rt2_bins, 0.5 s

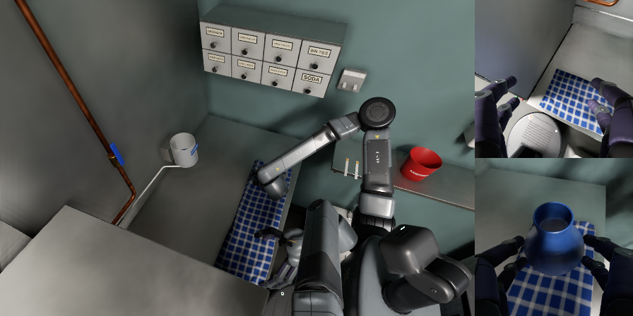R 453 -472 95, 22 -67 -71, -95 -31 0, 104, tips 22 -62 176, 22 61 176, -22 62 176, -22 -61 176. L 357 -36 249, 61 27 -74, 41 -91 1, 134, tips 23 77 176, 22 -77 176, -22 -76 176, -22 77 176. Camera 364 235 1078, 22 -60 -77, -93 -36 1

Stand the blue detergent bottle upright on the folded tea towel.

0 117 161 177 138 132 129 79 128 128 128 128 128 128 128 128 128 128 128 128 128 128 128 128 128 128 29 128 128 128 128 128 128 128 128 128 128 128 128
